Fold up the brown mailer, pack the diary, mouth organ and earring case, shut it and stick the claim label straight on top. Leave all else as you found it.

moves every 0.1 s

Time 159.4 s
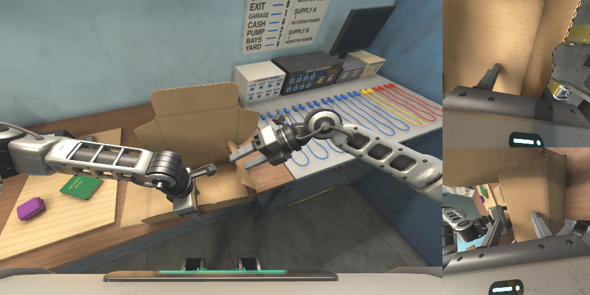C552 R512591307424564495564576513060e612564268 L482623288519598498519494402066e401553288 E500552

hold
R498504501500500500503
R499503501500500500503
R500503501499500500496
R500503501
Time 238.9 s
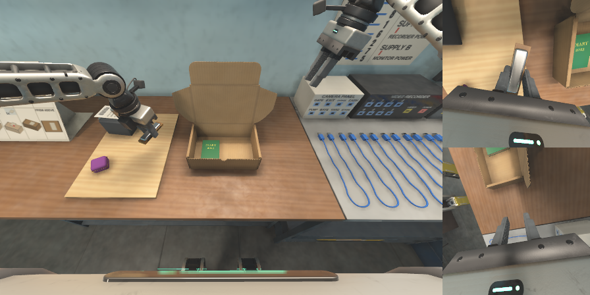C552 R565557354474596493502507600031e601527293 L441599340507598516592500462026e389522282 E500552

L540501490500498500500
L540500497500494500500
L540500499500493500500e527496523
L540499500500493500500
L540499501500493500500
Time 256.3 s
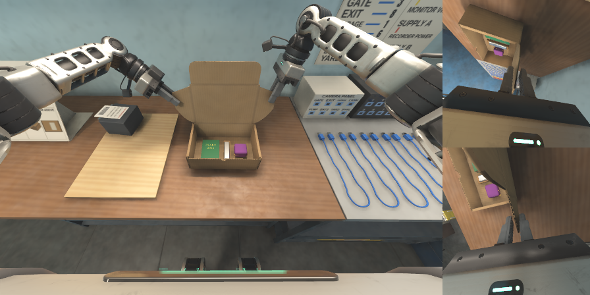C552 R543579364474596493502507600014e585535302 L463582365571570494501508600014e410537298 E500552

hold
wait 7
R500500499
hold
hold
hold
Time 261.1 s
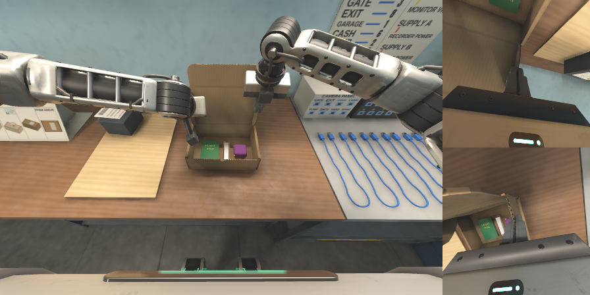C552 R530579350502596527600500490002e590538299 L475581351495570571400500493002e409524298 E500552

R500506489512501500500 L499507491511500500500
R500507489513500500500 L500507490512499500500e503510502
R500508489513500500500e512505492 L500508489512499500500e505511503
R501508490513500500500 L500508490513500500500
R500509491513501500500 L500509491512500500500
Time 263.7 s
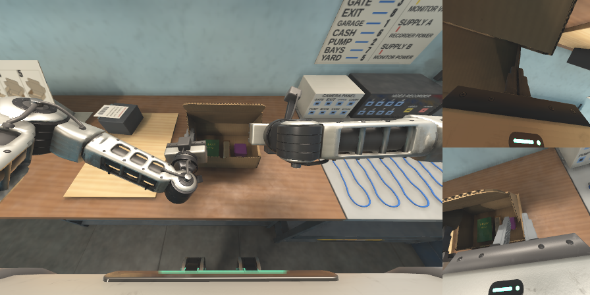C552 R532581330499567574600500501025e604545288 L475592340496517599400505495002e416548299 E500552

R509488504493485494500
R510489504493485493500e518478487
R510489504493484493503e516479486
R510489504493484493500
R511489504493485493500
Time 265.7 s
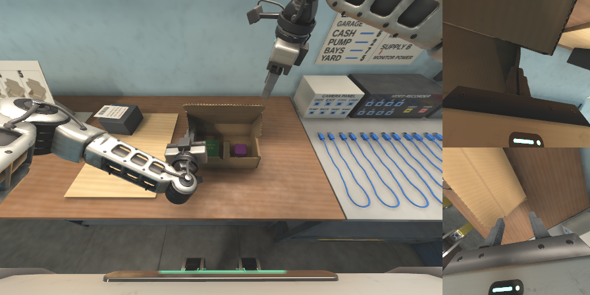C552 R531557346490599513528491595052e593519297 L475592340496516599400505495002e416548299 E500552

R465499504495489495500
R460502501497492496500
R459505499498494497505
R460506498498495498500
R460507498498495498500
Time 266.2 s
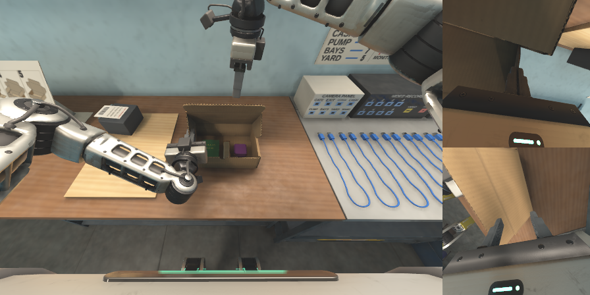C552 R509559347496600504512496599057e571517305 L475592340496516599400505495002e416548299 E500552

R460506499498496498500
R459506499499496498505
R459507499499495498500
R462507498498495498500
R477504499
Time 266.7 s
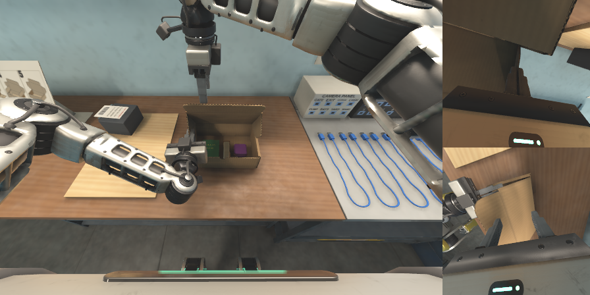C552 R487562346500600500503500600062e546518306 L475592340496516599400505495002e416548299 E500552

R493501500
hold
hold
R500502496
R500505492
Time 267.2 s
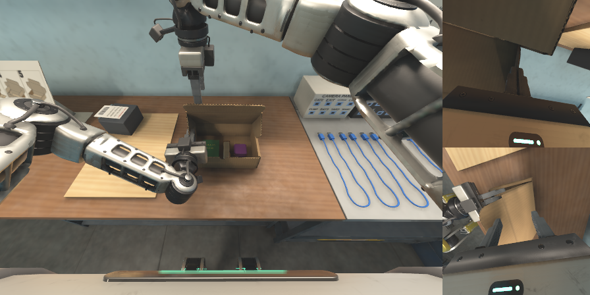C552 R485563345500600500503500600062e545518306 L475592340496516599400505495002e416548299 E500552

R500506491
R500506492
R500506492
R500507492
R499509491
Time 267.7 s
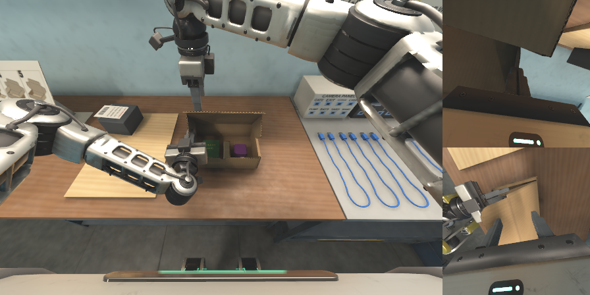C552 R485566341500600501503499600062e548519307 L475593339496516599400505495002e416548299 E500552

R499511492
R499512493
R500512493
R500513495
R500513496
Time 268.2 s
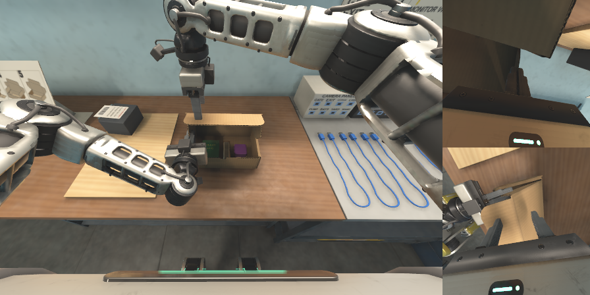C552 R485571338500600500503500600062e550522307 L475593339496516599400505495002e416548299 E500552

R500513497
R500514498500499500503
R500515499500499500503
R500515499500500499493
R500514500
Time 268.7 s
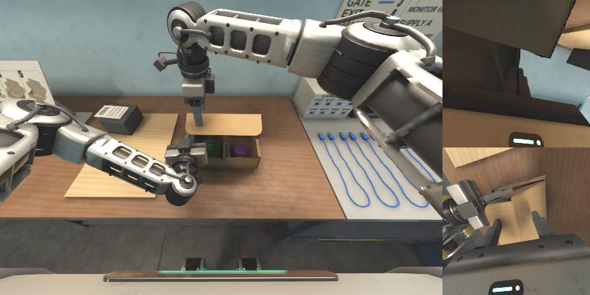C552 R485576338500600500503500600061e550525308 L475593339496516599400505495002e416548299 E500552

R500512503500500500494
R500511503
R500510503
R500509504
R501507504
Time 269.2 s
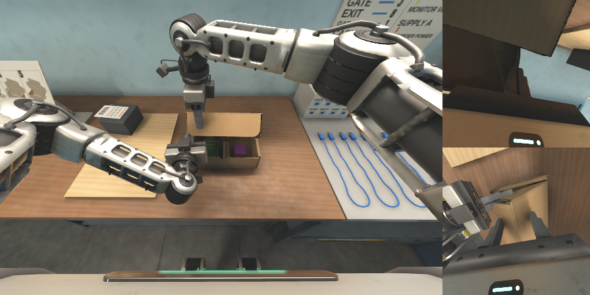C552 R485580339500600499502501600055e550527308 L475593340496517598400505495002e416548299 E500552

hold
R501503502501500500497
R501503502501500500496
hold
hold
hold
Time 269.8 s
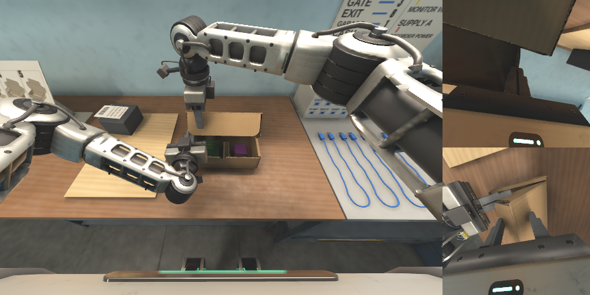C552 R485581339499600500502500600052e550527308 L475593340496518598400505495002e416548299 E500552

L500499500501499500522
hold
R501502501500500500504
hold
R501502501500500500497 L500501495e498505498
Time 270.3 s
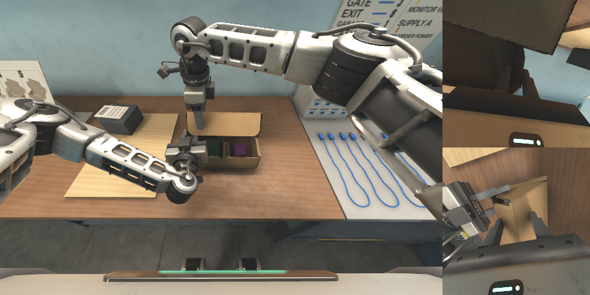C552 R485581339499600500502500600056e550527308 L475592340495517598400505494024e416548299 E500552

L500500487e495512494
L498500477500500499500e490519489
L495499469500500497500e486523484
L485499474500500493500e473521475
L470500489501500487500e456511465
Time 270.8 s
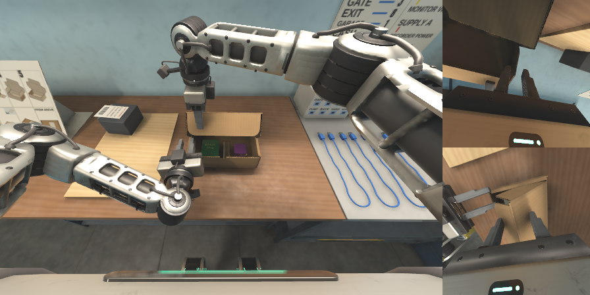C552 R485581339499600500502500600054e550527308 L473592329496517598401509494024e408558291 E500552

L460502501502500484500e450496463
L458503504502500483500e455485465
L459503504501501483500e460480466
Re499497500 L458503504501501483500e464479464
L458503505501500483500
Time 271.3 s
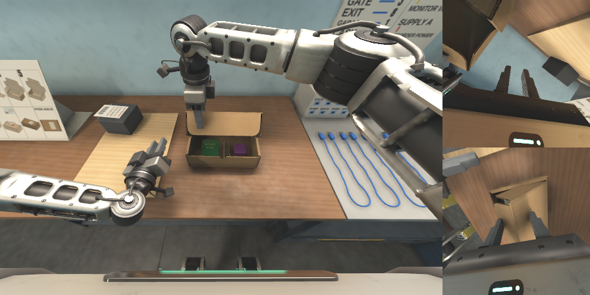C552 R485580339499600500502500600054e550526308 L449592329502515599409542495024e384550271 E500552

L458503506501500483500
L458504507501500483500
L458504509501500483500
L468504508500500485500e490493473
L484503505500500491500e495503479
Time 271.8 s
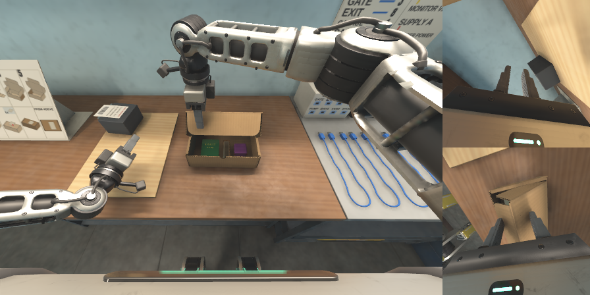C552 R485580339499600500502500600054e550526308 L428594333506512599425566496024e374542252 E500552

L492502503500500496500e498508483
L493501502500500498500e498508484
L496500502500500498500e499510483
L497500502500500497500e501512482
L493501502e501511481
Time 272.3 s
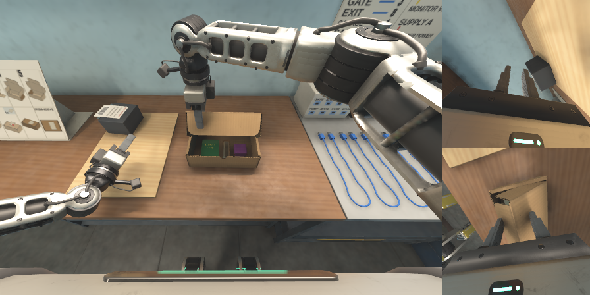C552 R485581339499600500502500600054e550526308 L424595334507512599431573496024e374548243 E500552

L493501502501500498500e502513481
L497500503501501497500e503516481
L495500503500500497500e505516479
L490500502500499498500e505514478
L491500501500499498500e506514481
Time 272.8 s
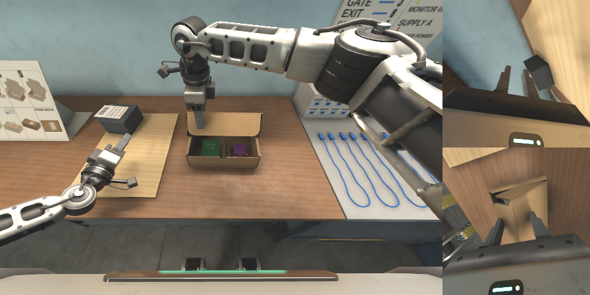C552 R485581339499600500502500600054e550526308 L420596335508511599435576497024e375555231 E500552

L494500502500500498500e506514484
L493500502501500498500e507513485
L487501504501500495500e516526475
L480502508501500492500e532544465
L474504509500499490500e544552468
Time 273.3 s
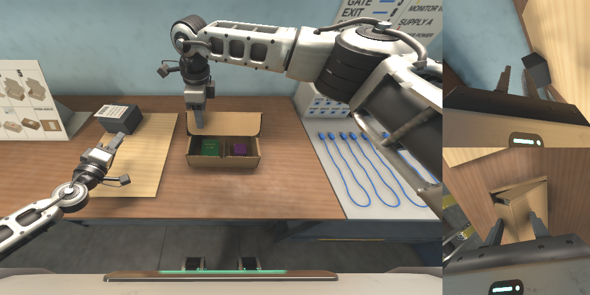C552 R485580339499600500502500600054e550526308 L414596337509510599441581497024e384569218 E500552

L470504510500499489504e553553481
L465506511500500486500e550546498
L462507513501500484497e532530512
L461506514501500483500e508512520
L459505514501500483500e493500522
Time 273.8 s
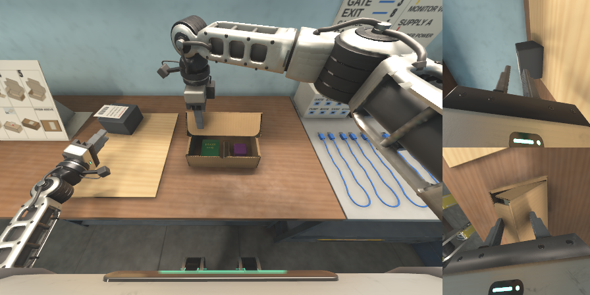C552 R485581339499600500502500600054e550526308 L396599343510507599463593498025e403588219 E500552

L458506513501500483500e486494523
L459505514501500483500e482490525
L461505517501500483500e482489530
L467505524500500486500
L481504534500499492500
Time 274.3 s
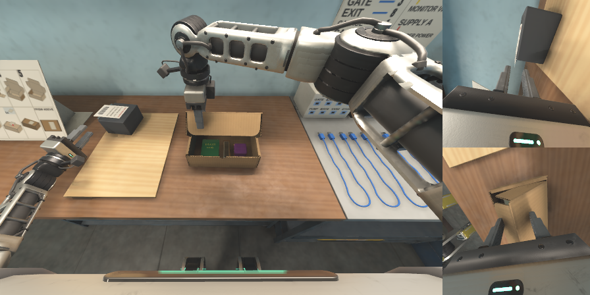C552 R485580339499600500502500600054e550526308 L374602351512501599494600500025e396584235 E500552

L494502534500499496500
L500502519
L500501505
L500501500
hold
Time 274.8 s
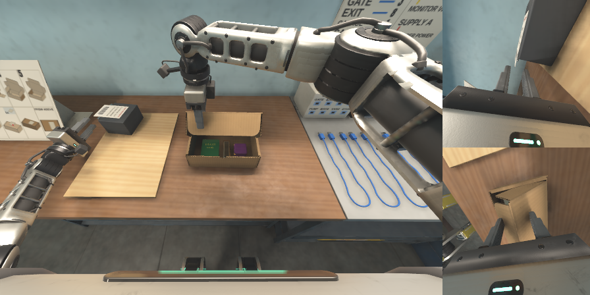C552 R485581339499600500502500600054e550526308 L370602362512500599500600500025e396583246 E500552

hold
hold
L500502500
hold
hold
hold
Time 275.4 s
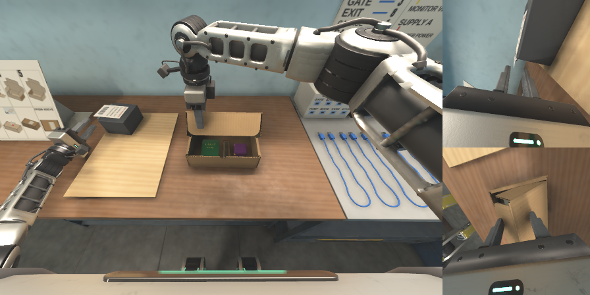C552 R485581339499600500502500600054e550526308 L370603362511500599500600500025e396583246 E500552

R500504499503500499500
R500507496507500499500
R500510493510500500500
R500512492512500500500
R500513491513500500500
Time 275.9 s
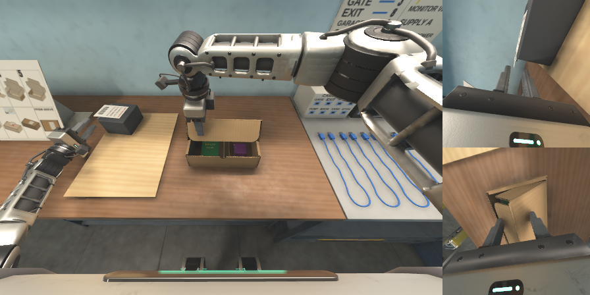C552 R485585336500599516502484599054e554526308 L370603362512500599500600500025e396583246 E500552

R500514491514500499500
R500515492514500499500
R500515493513500500500
R499514494512500500500
R499513495511500500500
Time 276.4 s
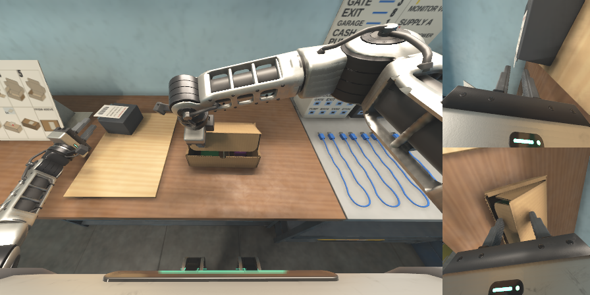C552 R485592332501591541502459591054e555526308 L370603362511500599500600500025e396583246 E500552

R499512496510500500500
R500511497509500500500
R500510498508500499500
R500509498507500499500
R500506499504500500500
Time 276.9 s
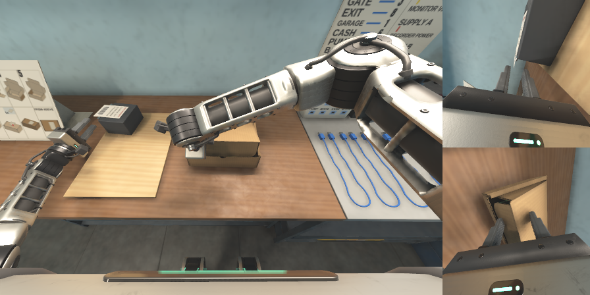C552 R485597330501584555502445583054e552528308 L371603362511500599500600500025e396583246 E500552

hold
hold
R500500499493500500503
R500500497485500500500
R500500497482500500500
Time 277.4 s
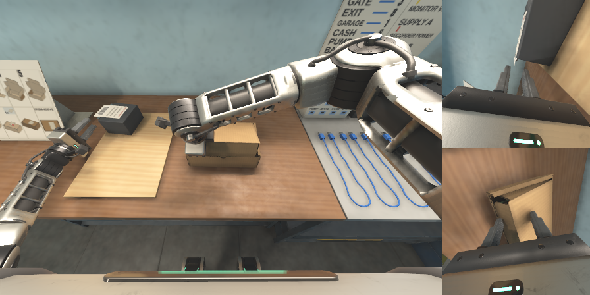C552 R485597329501590543503457590057e553529308 L370603362511500599500600500025e396583246 E500552

R500500497482499501500
R500501496482499501500
R500503496482500500500
R499505497483500500500
R499506497485500501500
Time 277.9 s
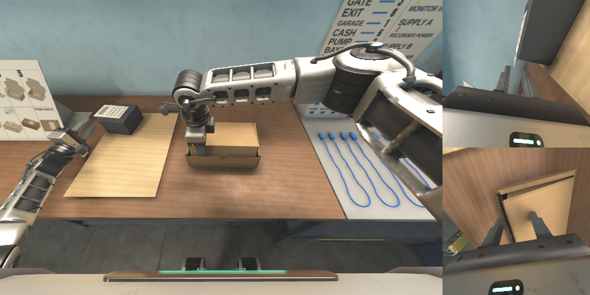C552 R485598328500599512503488599057e555531308 L370603362511500599500600500025e396583246 E500552

R500507497487500501500
R500507497490500500500
R500509498493500500500
R500510498494500500500
R500509499495500500500
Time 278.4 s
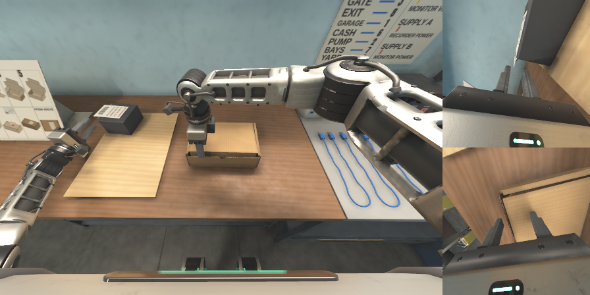C552 R485601327499600496503504600057e553536307 L370603362511500599500600500025e396583246 E500552

R500508499496500500500
R500507499497500500500
R500506499
hold
hold
hold
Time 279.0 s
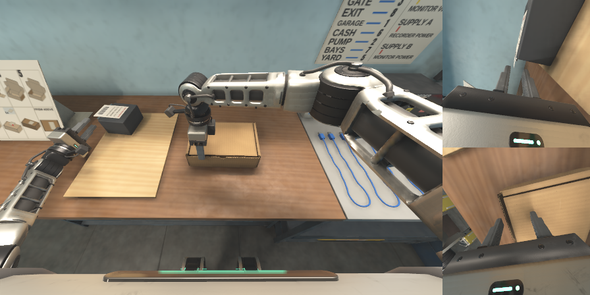C552 R485604327499600493503507600057e552538307 L370603362511500599500600500025e396583246 E500552

R501485500500500499490 L501498508500500500503
R505470500500500499477 L503496516500500500495
R516470502501500500500 L503497518
R528480504501500500489 L502499517500500500496
R534487505502500500500 L502500514
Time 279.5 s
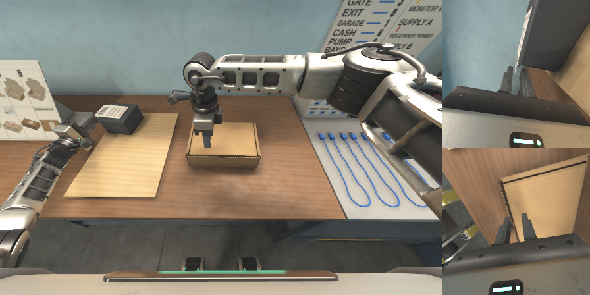C552 R492592328500600495503505600023e560531308 L371602369512500599500600500016e397582253 E500552

R536492505502500500488 L502500510499500500496
R538495506502500500500 L501500506
R538495506502500500489 L499500503500500500488
R537495506502500499500 L500501501
R534496505502500499500
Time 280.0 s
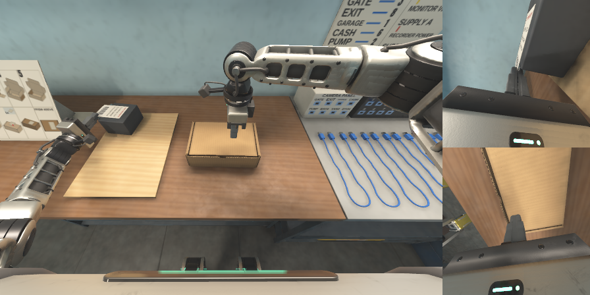C552 R512589331499600499503501600000e579529304 L372602372512500599500600500000e398581257 E500552

R521498503
R507499501
R500500500
hold
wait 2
L499499501
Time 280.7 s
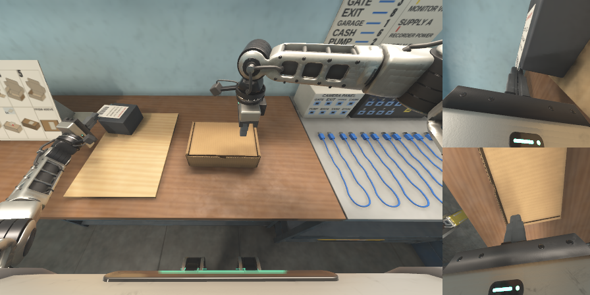C552 R518588332500600500503500600000e583528303 L372602372512500599500600500000e398581257 E500552

L498496501
L497493501
L495492501
L496491501
L496489501
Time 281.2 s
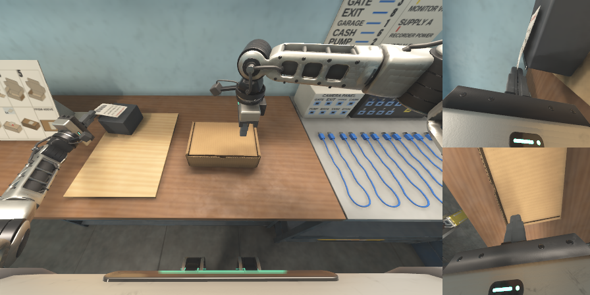C552 R518588331500600500503500600000e583528303 L370598373512500599500600500000e396580256 E500552

L497487501
L498487501
L499492500
hold
hold
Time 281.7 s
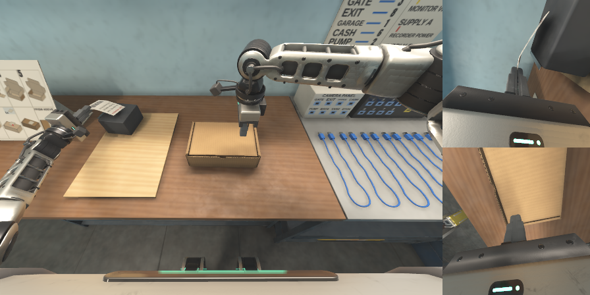C552 R518588332500600500503500600000e583528303 L369593373512500599500600500000e394578255 E500552

L500485500
L503471499500501500500e483485489
L514473498500505500500e480481489
L527483497500509500500e484483492
L533492497500511500500e489487495
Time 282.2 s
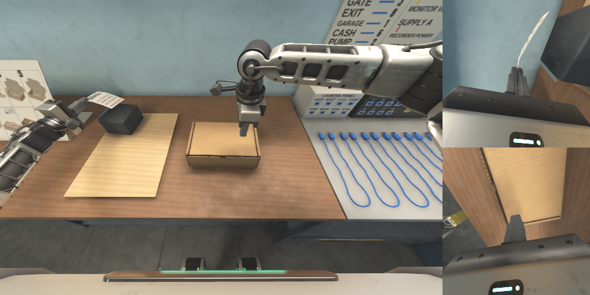C552 R518588332500600500503500600000e583528303 L376583372519500598500600500000e386571250 E500552

L536497496500513500500e492489498
L538499495500513500500e493490500
L538500495501513500500e494491502
L538500495500513500500e497494504
L537499496500513500500e499497505
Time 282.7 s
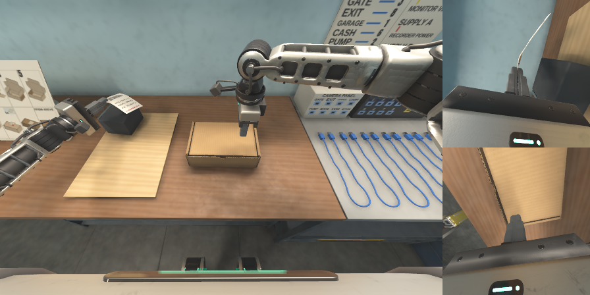C552 R518588331500600500503500600000e583528303 L396582370542500591500600500000e383566250 E500552

L538499495500514500500e501498506
L537499495500513500500
L537499495500513500500
L538499495500513500500
L537500494500513500500
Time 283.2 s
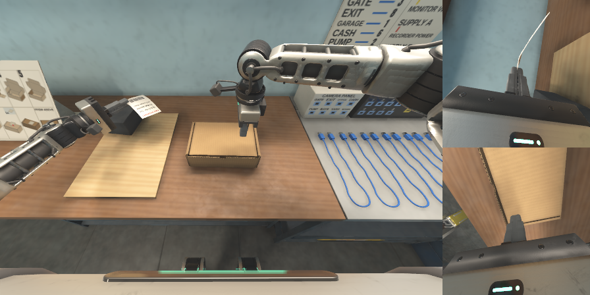C552 R518588332500600500503500600000e583528303 L417582367563500578500600500000e384566254 E500552

L537500494500513500500
L537500494500513500500
L537501494500513500500
L536501494500513500500
L537501493500513500500
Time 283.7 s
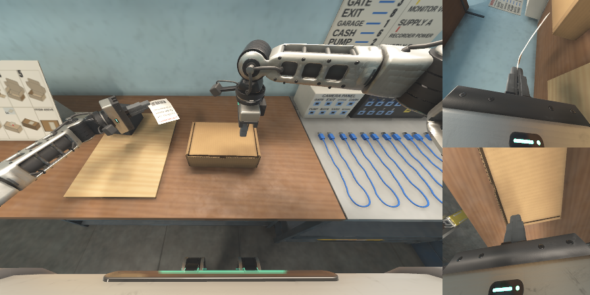C552 R518588332500600500503500600000e583528303 L438582364580500560500600500000e387566261 E500552

L536502493500513500500
L536502494500513500500
L535502494500513500500
L536503494500513500500
L535504494500513500500
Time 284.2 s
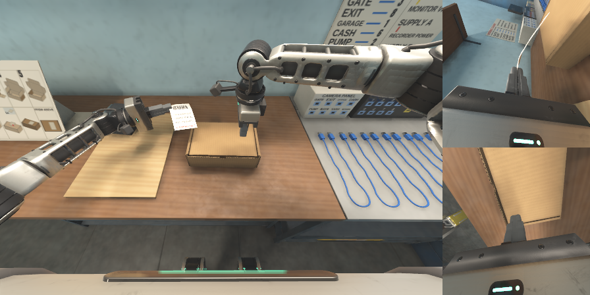C552 R518588332500600500503500600000e583528303 L456583361592500540500600500000e394568270 E500552

L535504494500513500500
L535504494500512501500
L535504494500512501500
L535504494500513500500
L535503494500513500500
